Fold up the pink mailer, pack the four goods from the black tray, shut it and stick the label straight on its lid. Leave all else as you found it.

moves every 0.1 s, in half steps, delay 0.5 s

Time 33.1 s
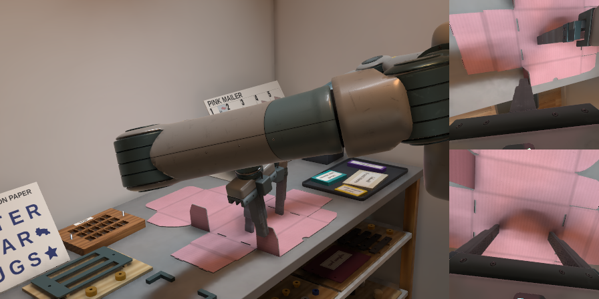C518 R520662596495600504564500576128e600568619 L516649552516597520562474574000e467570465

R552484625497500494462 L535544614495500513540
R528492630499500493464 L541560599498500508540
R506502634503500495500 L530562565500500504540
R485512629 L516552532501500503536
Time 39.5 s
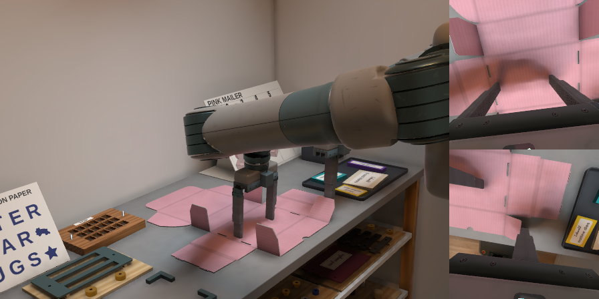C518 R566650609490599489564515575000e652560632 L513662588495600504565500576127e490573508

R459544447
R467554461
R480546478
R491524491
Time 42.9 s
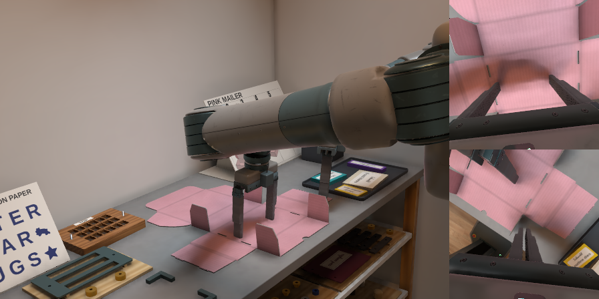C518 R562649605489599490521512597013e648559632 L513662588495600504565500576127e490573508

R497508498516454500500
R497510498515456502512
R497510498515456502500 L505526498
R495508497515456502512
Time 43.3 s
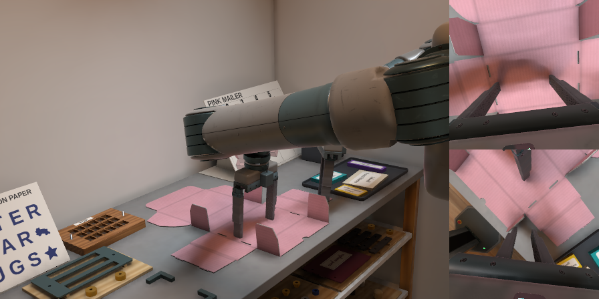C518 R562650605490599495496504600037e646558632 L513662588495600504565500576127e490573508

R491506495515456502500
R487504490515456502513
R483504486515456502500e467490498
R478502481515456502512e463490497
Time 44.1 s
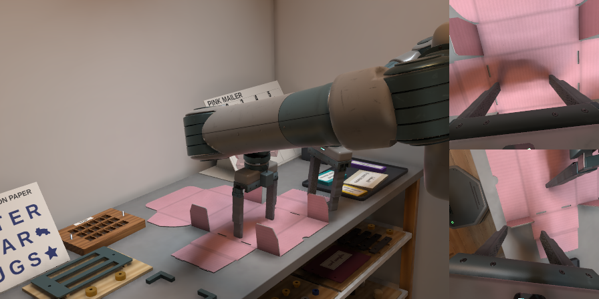C518 R560653604488599508447487584086e640558632 L513662588495600504565500576127e490573508

R488496505
R482486515
R471468523
R467450527
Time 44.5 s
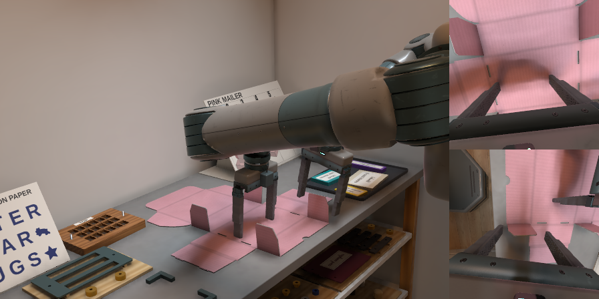C518 R556653601485598513429480567110e635557632 L513662588495600504565500576127e491573508

R458444534
R450446541502500501500
R439456548
R433470554
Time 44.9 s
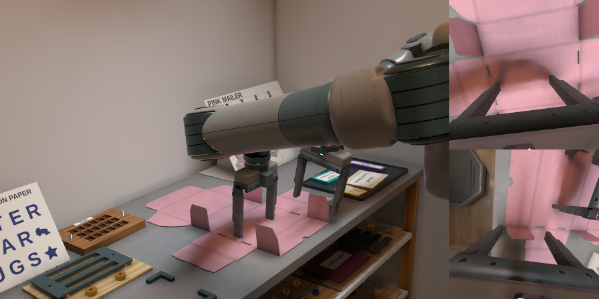C518 R554652602484598513426479563110e634555632 L513662588495600504565500576127e491573508

R431488558e463492493
R437504556e459500491
R445520549
R454526545502500501500
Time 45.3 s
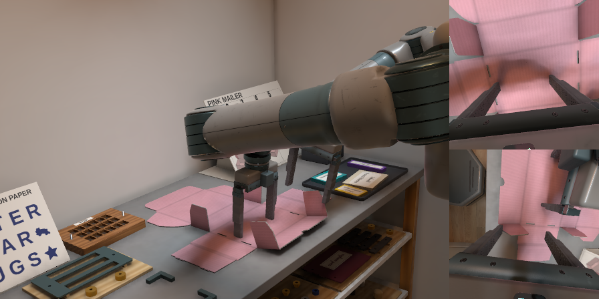C518 R548643606485598512425480564110e630550632 L513662589495600505565500576128e491573508

R456510542495500493500
R455490544486500483509
R447482550481500476500
R443486553478500474507
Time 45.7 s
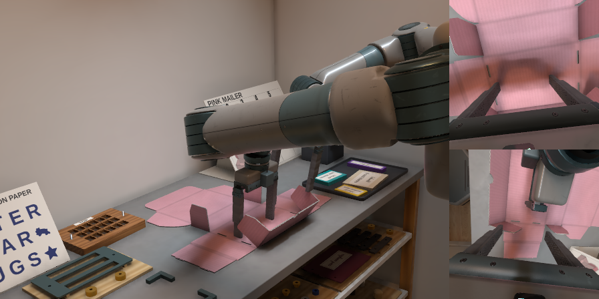C518 R538640615485598512425481564110e624549630 L513662589495600505565500576128e491573508

R445500549478500474500
R451510543480500478500
R456514537483500481500
R470512525489500487500
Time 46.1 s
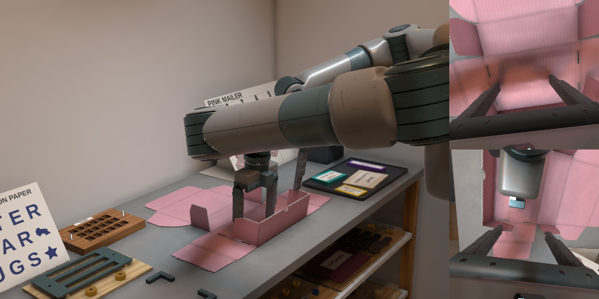C518 R530641622492599507424489564118e614549627 L513662589495600504565500576128e490573508

hold
hold
hold
hold
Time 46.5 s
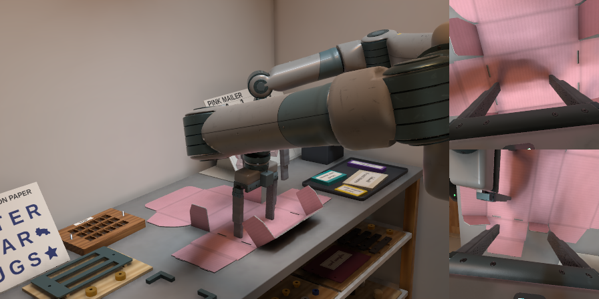C518 R521641630507600494424509564126e596554619 L513662589495600504565500576128e491573508

hold
hold
R497546498497500496500
R497582494496500495500
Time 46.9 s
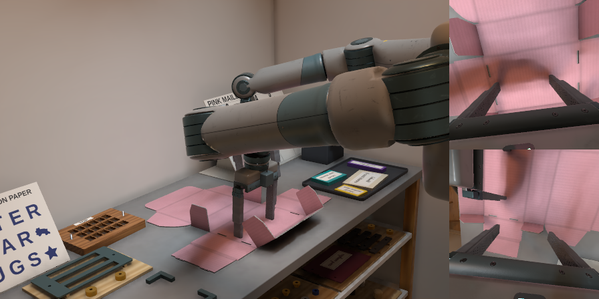C518 R519642633511599490424515564126e591556615 L513662589495600504565500576128e491573508

R502580488
R511536484e497516496
R525484480500500500500
R533454473
R542444466
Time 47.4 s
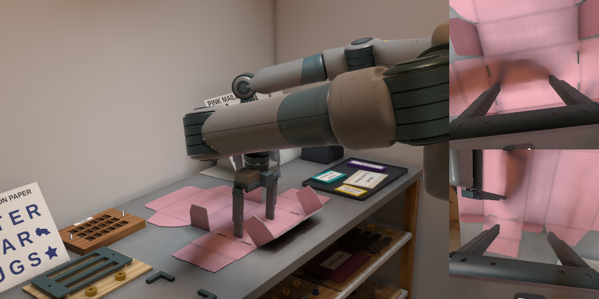C518 R518645633512599490424515564126e588560613 L513662589495600504565500576128e491573508

R550446459
R559456452
R563468448e553472532
R565486445
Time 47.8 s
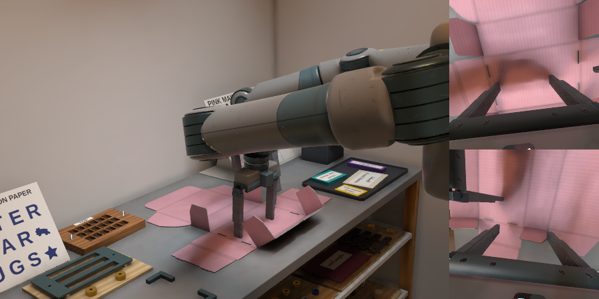C518 R520650630513599489425517564126e591559615 L513662589495600504565500576128e491572508

R564502446
R564516446497500498500
R562524450500500500500
R546532462504500505500
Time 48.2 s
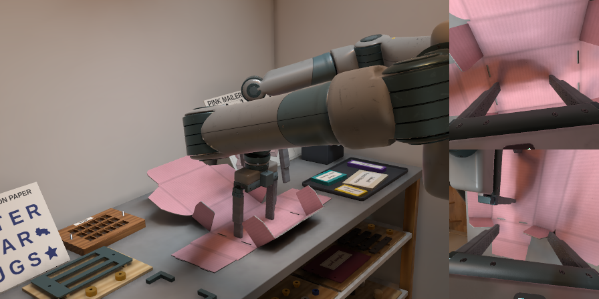C518 R527641624511599491424515564126e603552622 L513662589495600504565500576128e491572508

R527532476505500507500
R507524492503500504500
R494516503497500498494
R486516513496500495500
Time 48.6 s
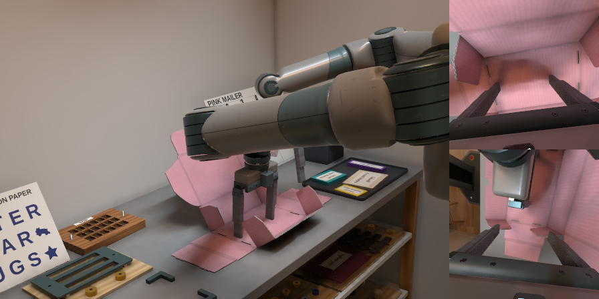C518 R537640616511599491424514564126e612551627 L513662589495600504565500576128e491573508

R481516517496500495481
R482520520499498497500
R480524519503500504482e485510494
R480532519509500509500e497508498
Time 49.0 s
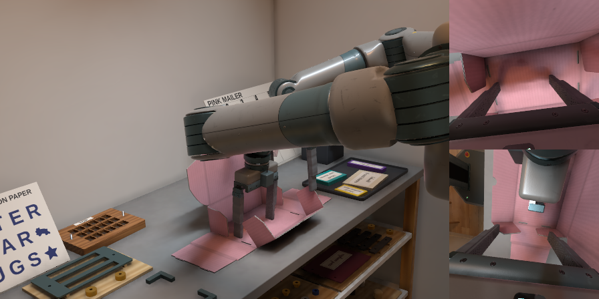C518 R541643612507600494424509564126e616552628 L513662589495600505565500576128e491573508

R482532515512500516479
R487532511509498512500
R494524506505498507489 L506518497
R499524502 L506482497504498505500e492484498
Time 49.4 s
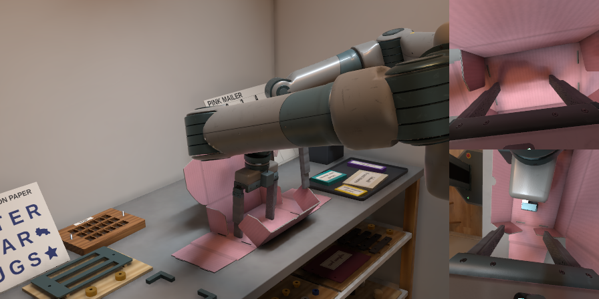C518 R538643615507600494424510564087e613552627 L513662589494600505565500576128e491573508

L507436495509498509472e479454493
L505392482513498514500e462428481
L495368463515500518460e448418462
L474384435515500518467e437424440
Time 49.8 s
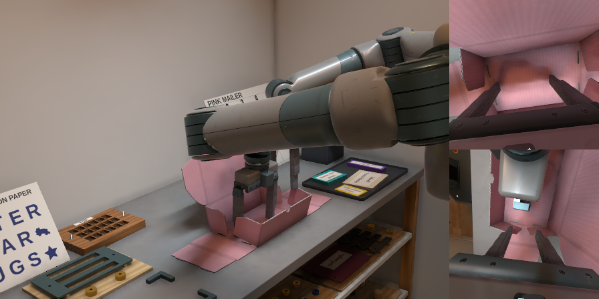C518 R535645617501600500424501564049e615552627 L513662589495600505565500576128e491573508

R501518498498500499500 L448412416514500517494e431438418
L428450403
L421480403
L441498428
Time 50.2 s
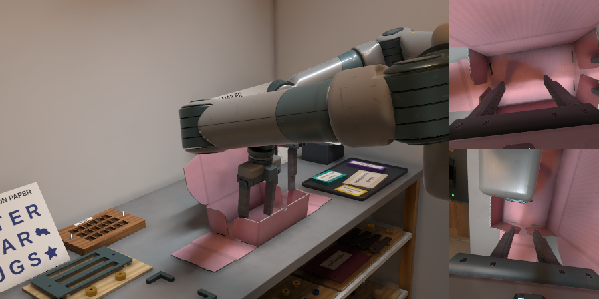C518 R535645617500600500423499564048e615551628 L514652588489599509564500577085e485564505

L467502461
hold
hold
hold
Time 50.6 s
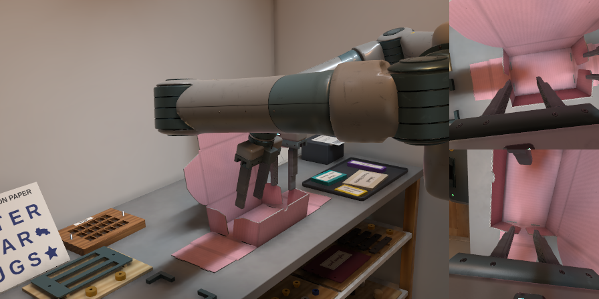C518 R535645617499600500423499564049e616551628 L506638575480597517564500577064e474555490

R497522494 L494542506
R492524489499500497492 L489584512e514552512
L485622519e522572519
L483626523502500501496e525574521
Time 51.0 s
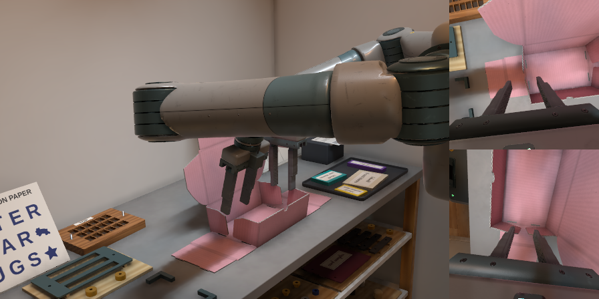C518 R535645617499600500423499564049e616551628 L500638568481597517564500576064e471555485

L488594521e522556519
L499556518502500501466
L504522514
R501514498 L504508509500500500470
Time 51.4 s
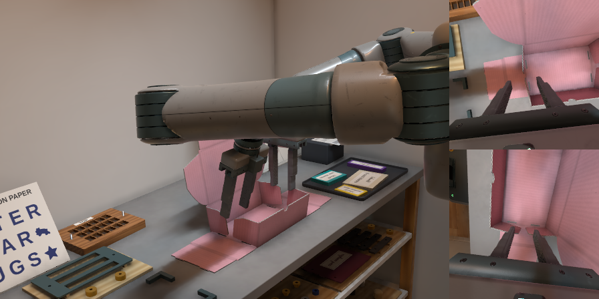C518 R534645616500600500424500564039e614552627 L499646569481597516564500577064e473562486

R499484497
R501452498498502499500
R510442506498516499500
R525446516500530500488e526472510
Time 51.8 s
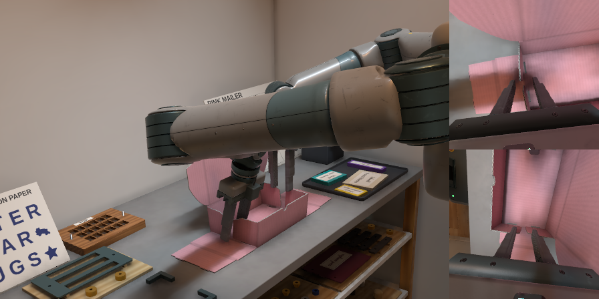C518 R534646616500600500424500564040e614552627 L497660572480597516564500577026e476569489

R537468520500542500500e533482511
R541478525502548501488e537484512
R540484527502550501500
R537486528502550501491
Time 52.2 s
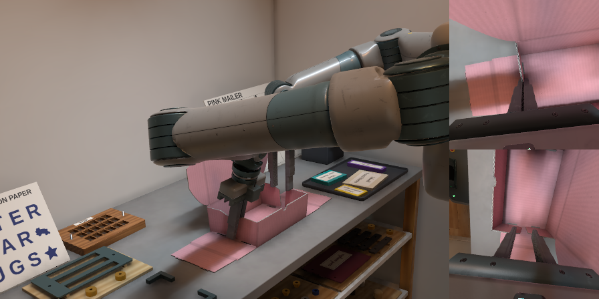C518 R534642616501600500424500565041e615549628 L498661574480597517564500577002e476569489

R535490531501550498500
R533496535501550498495
R532502536501550498500 L500498496
R531508535502550501500 L497498494
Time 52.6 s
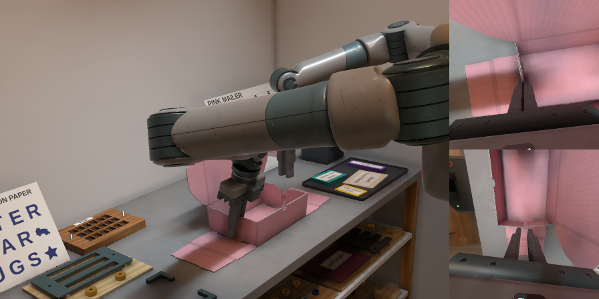C518 R539636620500600500441500581016e622546630 L498661573480597517564500577002e476569489

R528510536502550501500e520502504 L495498493
R526512535502550501500e512504502 L493496492
R523514536503550499500 L493496492
R523516536503548499500 L493498492
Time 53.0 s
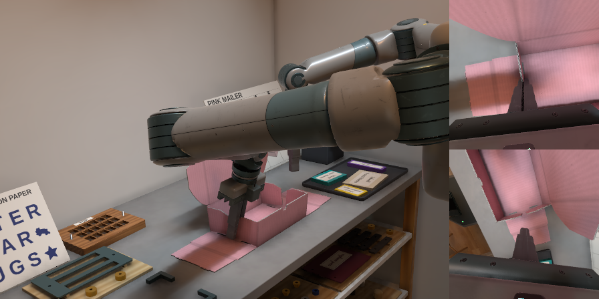C518 R545635625500600501466499594000e627546631 L498661573480597517564500577002e476569489

R523518536503548499500 L495500493
R525518537502550501500 L494500490
R525522537502550501500 L494498490
R528532536502550501500 L496498491
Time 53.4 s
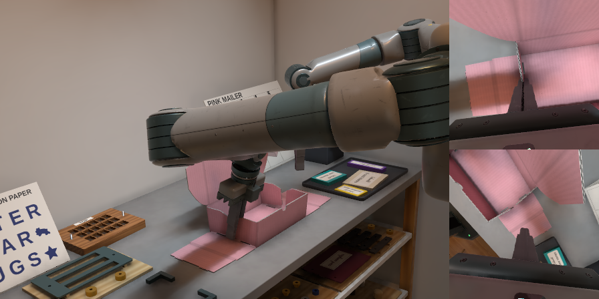C518 R550637631500600501495499600000e632546632 L497661573480597516564500577002e475568489

R529546534502548501500 L497500494
R532558534503550499500
R534566537503550499500e501534498
R532568536503548499500e499534497
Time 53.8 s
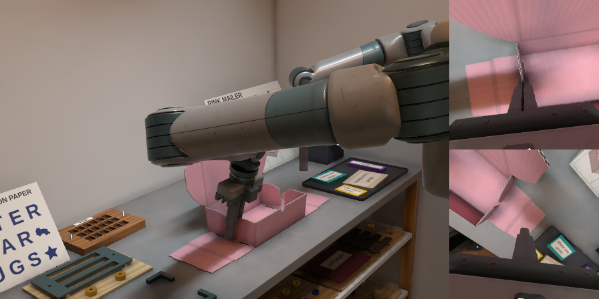C518 R553640638501600502523498597000e635548632 L496661572480597516564500577002e475568487

R524548527502534501500
hold
hold
R501498498
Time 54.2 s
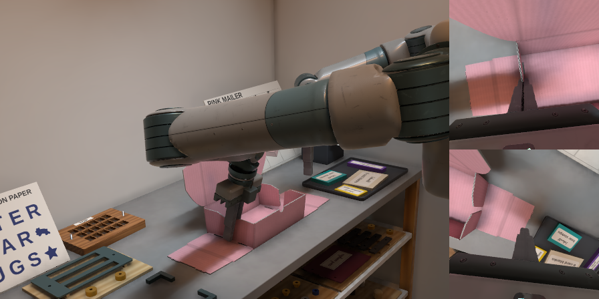C518 R558648644502600502549497587000e637553632 L495661571480597517564500577002e475568487

hold
hold
hold
hold
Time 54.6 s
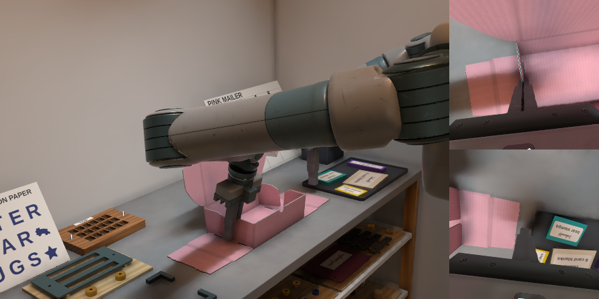C518 R562656649502600502564497577000e638556632 L495661571480597517564500577002e474568487

R500496496 L503498495
hold
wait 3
R497520496 L499498497
R494540494
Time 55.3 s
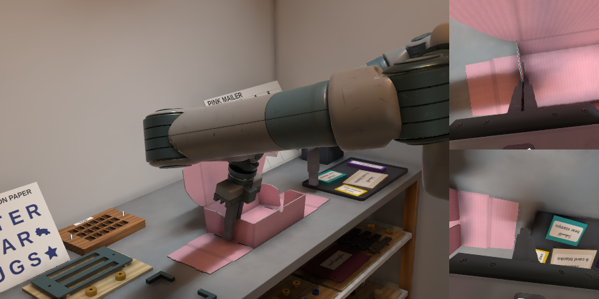C518 R562656649502600503564497577000e638556632 L496661571480597517564500577002e475568487

R493544492
R493532492
R492514489
R492504486
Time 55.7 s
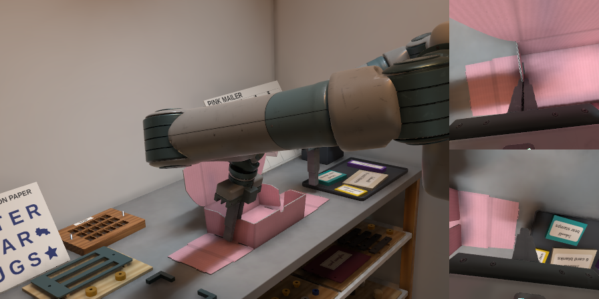C518 R562656649502600503564497577000e638556632 L496661571480597516564500577002e474568487

R491500483
R488496484
R490486485
R492476489
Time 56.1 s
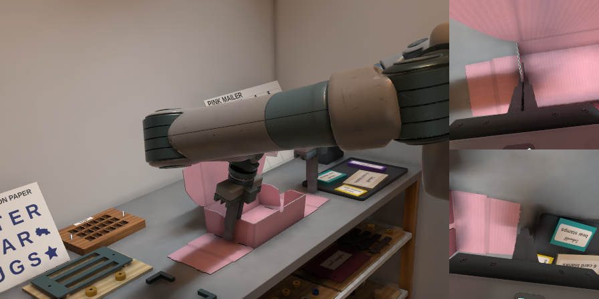C518 R560663648502600503564497577000e636560631 L496661571480597517564500577002e474568487

R492464489496500503500
R492460489493500505500
R489452483488500509500e514482503
R483448477483500514500e519484504
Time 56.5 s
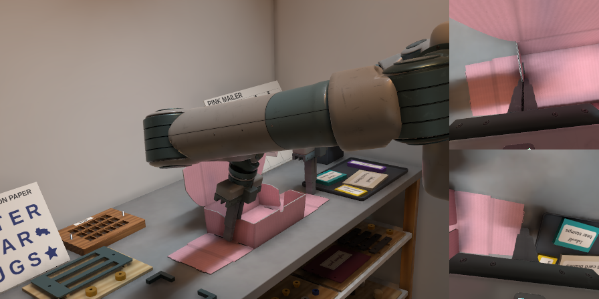C518 R559663646502600503564496577000e634560631 L495661571480597517564500577002e474568486

R475446468475500520500e523488504
R469454457469500526500
R457482446473500524500
R452512441480500519500
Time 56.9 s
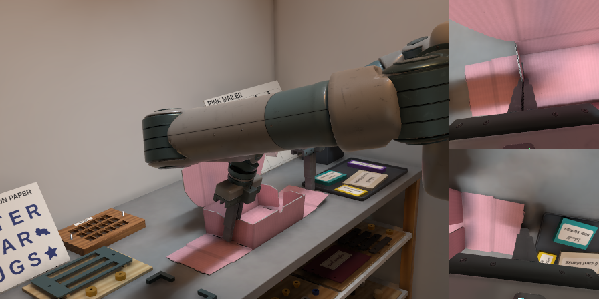C518 R558657645500600500564499577000e636557632 L495661571480597517564500576002e474568486

R470540460
R494546490494500506540
R510534506497500501540
R510518506499500502540
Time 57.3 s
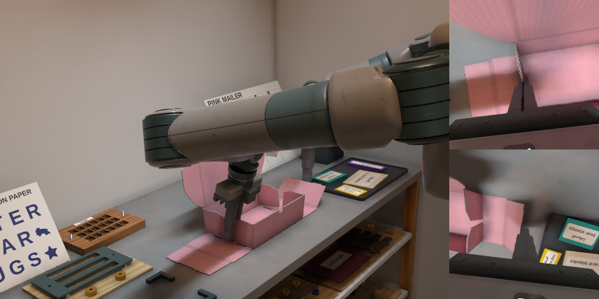C518 R554650640489598487563517575000e641556632 L495661571480597517565500576002e474568486

R504504500500500500526
hold
hold
R496494491
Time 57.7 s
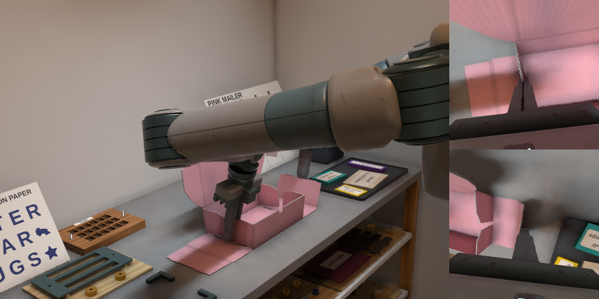C518 R551656636485597482562524574028e640561632 L495661571480597517564500576002e474568486

R492478486
R488458480
R476442469
R467438456e478470502
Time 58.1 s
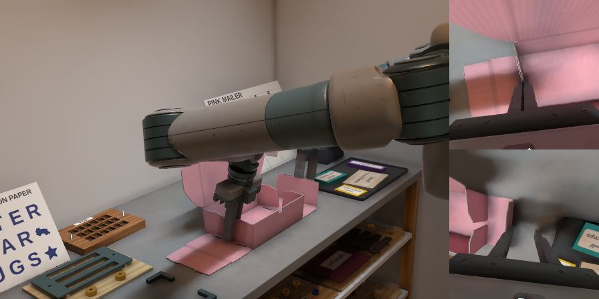C518 R552657638485597482563524574053e640562632 L495661571480597517565500576003e474568486

R455444445
R446452436
R441466428
R444476428
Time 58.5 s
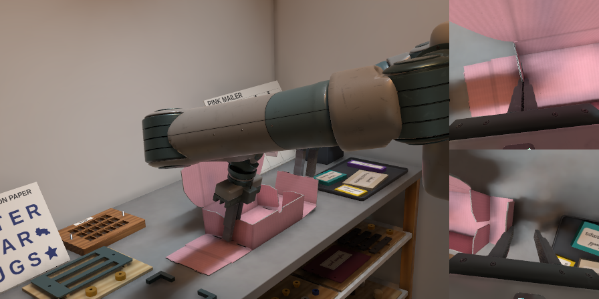C518 R551652636485597482563523574053e640559632 L495661570480597517565500576003e474568486

R441490421
R438502415e430504486
R444510423
R456512439503500499494
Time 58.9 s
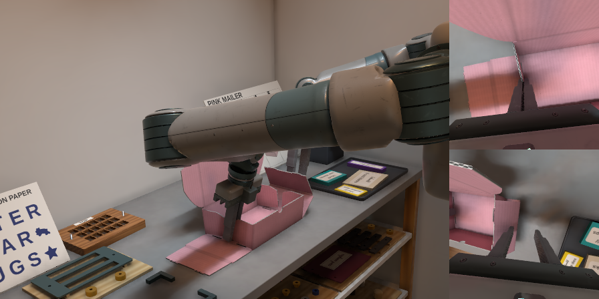C518 R543644628485597482563524574054e635555632 L495661570480597517564500576003e474568486

R474520460509500491500
R488532477519498483500
R499542490525498480500
R504546497524498481500
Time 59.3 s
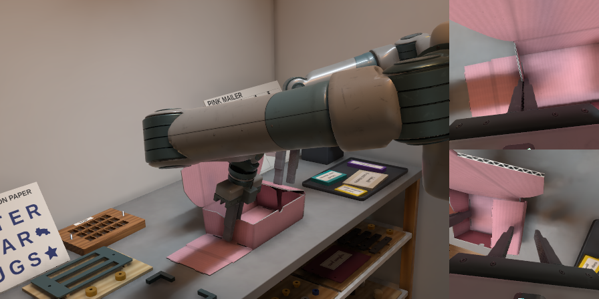C518 R533643615484597482563524574054e626555630 L495661571480596517564500577002e474568486

R507546504520500484500
R510546508518500485488
R510546510514500487500e460514482
R509544512513500489488
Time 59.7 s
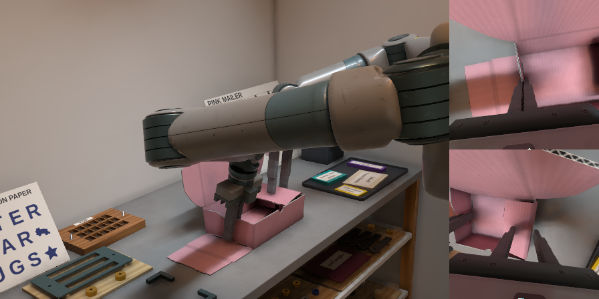C518 R530648611491599489564514576048e617555628 L495661571480596517564500577002e474568486

R509536512511500492500
R510524510510500494490
R510514510507500495489
R509512505
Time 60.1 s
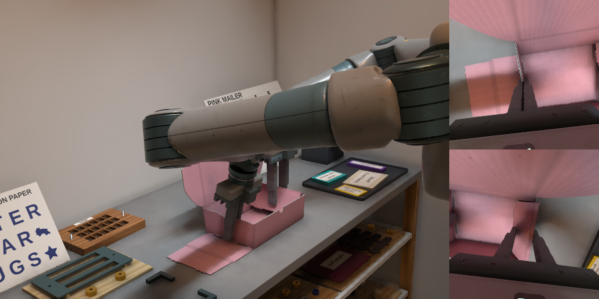C518 R531655612500600499564501577036e610557625 L495661571480597517564500577002e474568487

R509512505504502497491
hold
hold
hold
